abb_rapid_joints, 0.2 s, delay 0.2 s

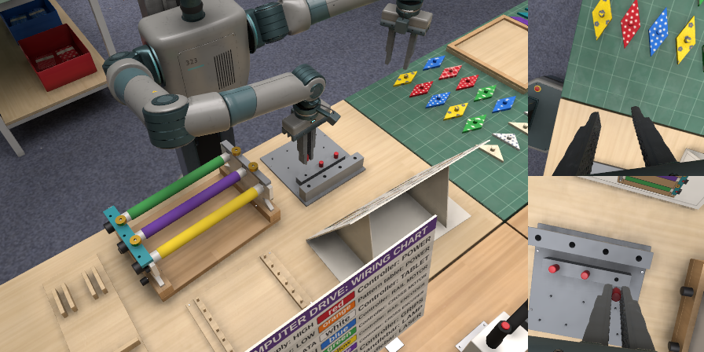R joints 109 4 -96 98 -73 83 83, 502 105 961, 0 0 -100, 15 -99 0, 12. L joints 121 83 -89 118 109 -116 -21, 397 499 1059, 0 0 -100, 87 50 0, 45. Torso joints 604. Base. Camera 1224 -378 1902, -58 28 -76, 49 87 -6
T_ROB_R: MoveAbsJ [108.6,3.8,-96.0,98.0,-72.6,82.7,83.5], vmax, fine, tool0;
T_ROB_R: g_MoveTo 12.4;
T_ROB_L: MoveAbsJ [121.2,82.9,-89.3,117.5,109.4,-115.9,-21.1], vmax, fine, tool0;
T_ROB_L: g_MoveTo 45.3;
Set_torso [603.8];
Set_base [0.0,0.0,0.0];

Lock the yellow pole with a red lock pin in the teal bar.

T_ROB_R: MoveAbsJ [114.2,6.8,-91.1,96.6,-66.2,88.8,80.6], vmax, fine, tool0;
T_ROB_R: g_MoveTo 0.2;
T_ROB_L: MoveAbsJ [121.2,82.8,-89.2,117.5,109.4,-115.9,-21.0], vmax, fine, tool0;
Set_base [0.0,0.2,0.0];
